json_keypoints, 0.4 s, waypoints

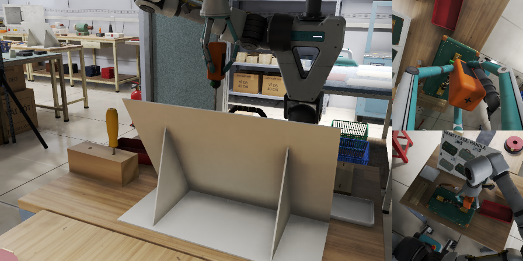R 411 -192 1054, -7 0 -100, -100 3 7, 35, tips 0 -15 197, 25 14 199, -23 14 199. Camera 1371 243 1222, -84 -43 -32, -46 89 1
{"arm": {"points": [418.6, -192.1, 1173.8, 438.0, -193.0, 1052.3, 383.3, -191.6, 1055.9], "thumb": [0.0, -15.5, 196.7], "index": [25.1, 13.7, 198.9], "middle": [-23.4, 14.2, 198.8]}}

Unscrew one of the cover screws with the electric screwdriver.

{"arm": {"points": [418.4, -192.6, 1170.6, 430.5, -193.4, 1049.5, 390.3, -192.3, 1052.2], "thumb": [0.0, 9.0, 186.9], "index": [-12.5, -7.9, 182.9], "middle": [13.5, -7.2, 182.8]}}
